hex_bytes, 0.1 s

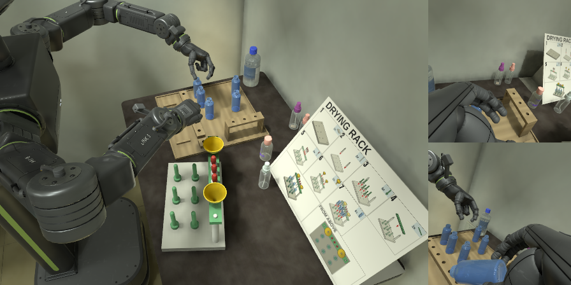R -87 655 680, -7 87 48, 70 -30 65, 28, tips 13 18 105, 20 57 105, 5 59 105, -8 35 50, -18 35 45. L -48 686 908, 10 62 -78, -97 -13 -22, 32, tips 12 -17 105, 20 -62 106, 5 -61 105, -8 -34 56, -18 -33 50. Base. Camera 875, -1 75 67, 100 1 0

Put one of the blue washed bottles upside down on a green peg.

7C07A27CD82177D776D6E8008008008008008008008008008008008008008008007FE7F18187FE7448159B8800800800800800800800800800800800800800800800800800800
